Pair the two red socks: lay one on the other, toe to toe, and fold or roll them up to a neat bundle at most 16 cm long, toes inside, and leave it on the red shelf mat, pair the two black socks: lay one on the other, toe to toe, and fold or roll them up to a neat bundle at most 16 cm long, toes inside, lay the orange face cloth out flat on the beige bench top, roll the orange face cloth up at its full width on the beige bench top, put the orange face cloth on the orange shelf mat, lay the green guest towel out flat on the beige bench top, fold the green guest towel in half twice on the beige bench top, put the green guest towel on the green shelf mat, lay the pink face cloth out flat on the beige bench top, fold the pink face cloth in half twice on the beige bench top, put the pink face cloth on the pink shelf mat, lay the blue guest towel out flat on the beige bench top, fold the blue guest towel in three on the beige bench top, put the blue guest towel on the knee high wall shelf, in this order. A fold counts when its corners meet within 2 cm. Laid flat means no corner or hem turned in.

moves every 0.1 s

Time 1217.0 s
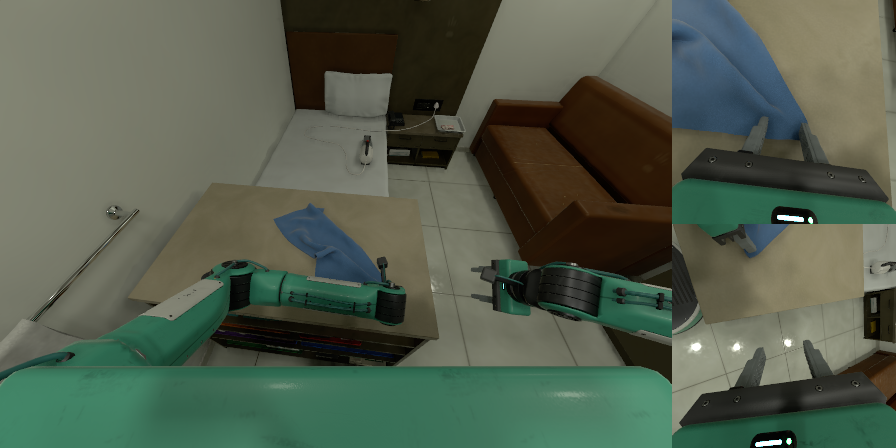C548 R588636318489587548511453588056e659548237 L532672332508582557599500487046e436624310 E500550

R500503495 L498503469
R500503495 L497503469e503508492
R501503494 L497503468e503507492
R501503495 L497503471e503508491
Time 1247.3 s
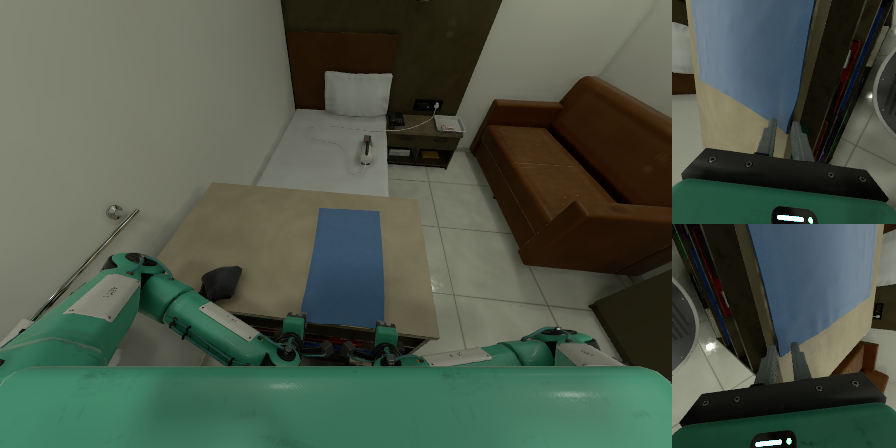C548 R528670299509575566509433574030e616629272 L473670305509574566491567426030e386609307 E500550

R499495495496500501500 L499496495495500501500
R500491501492500501509 L500491500492500501509
R501489505490500501500 L501488504490500501500
R501489505489500501510 L501488505489500501510
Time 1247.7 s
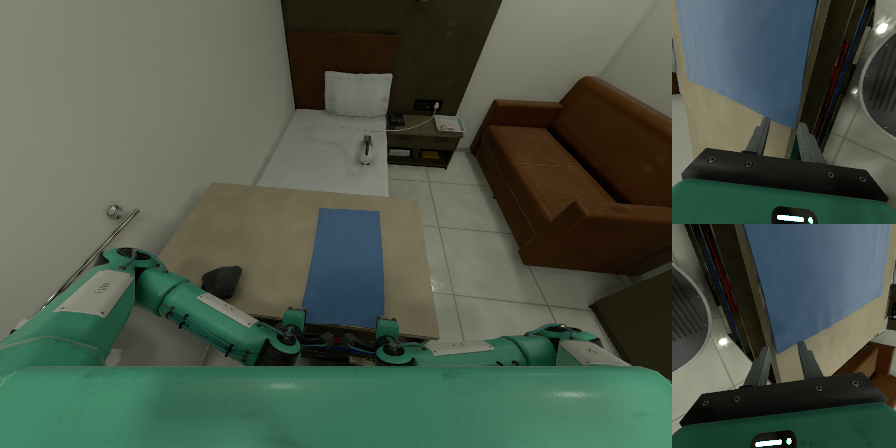C548 R528667299508581559510441580040e616628274 L473667305508581558490559420040e385606308 E500550

R502489508488500502500 L501489509488500502500
R502488512486500502510 L502488513486500502510
R502488515485500502500 L502488515485500502500
R502488514486500502500 L502489513486500502500
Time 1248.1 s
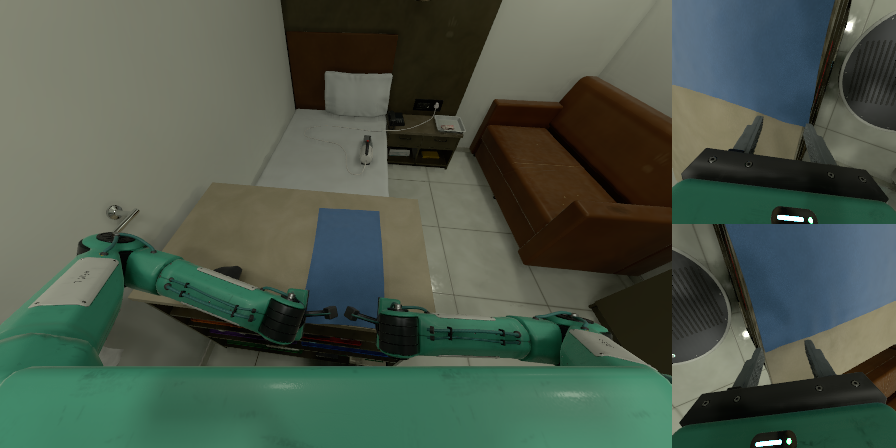C548 R529661305505592538511461591060e618624278 L474661311505592538488539409060e383597312 E500550

R501492508491500501500 L501492508492500501500e499485508
L500496502497500500500
hold
hold
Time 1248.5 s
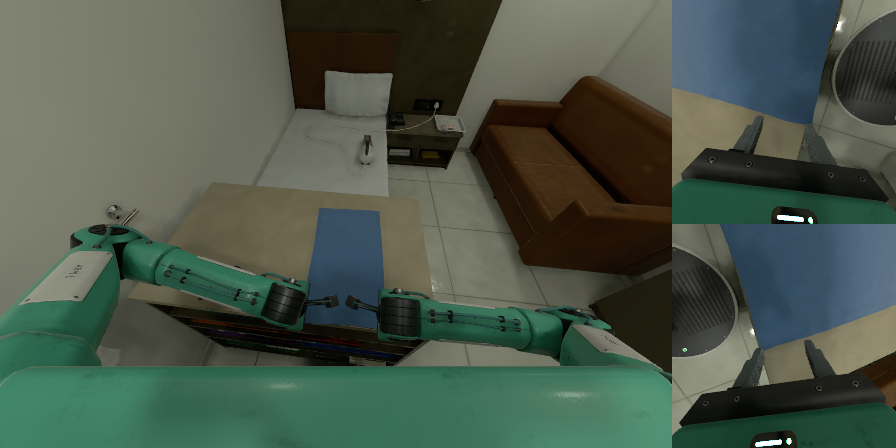C548 R529660306504594533511466593060e618623281 L474660312504594533488534407060e382593314 E500550

hold
R500500500
hold
hold
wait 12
